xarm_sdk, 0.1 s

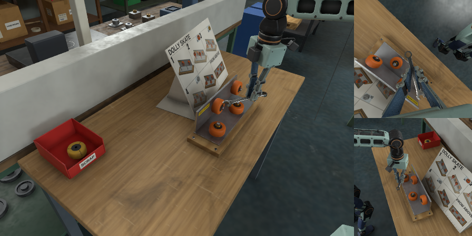R 304 -485 177, 0 -1 -100, -59 81 0, 12. Camera 408 220 615, 16 -74 -65, -97 -25 5
arm.set_servo_cartesian([304.5, -484.9, 177.0, -179.7, -0.4, -143.7])
arm.set_gripper_position(76)

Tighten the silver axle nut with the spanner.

arm.set_servo_cartesian([339.8, -446.0, 178.9, -180.0, 0.1, -135.7])
arm.set_gripper_position(0)
